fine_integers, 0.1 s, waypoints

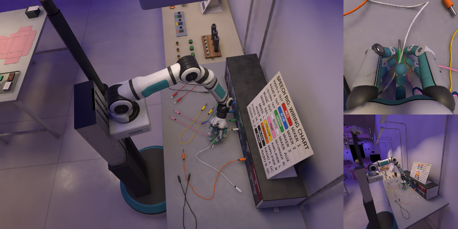R 509 -114 872, -41 -53 -74, -10 84 -54, 28, tips 0 -25 147, 24 -8 147, 12 17 146, 12 -17 93, -19 -6 147. Base. Camera 263 -729 2225, 2 54 -84, 96 -23 -13
50888,-11366,87200,-405,-25856,7891,2813,0,-2471,14659,2376,-799,14716,1177,1656,14649,1238,-1717,9291,-1886,-594,14665,0,0,0

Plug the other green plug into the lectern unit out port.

50888,-11366,86200,-487,-25829,7955,2824,0,-2485,14664,2408,-797,14766,1175,1673,14647,1190,-1671,9302,-1966,-608,14654,27,-7,0
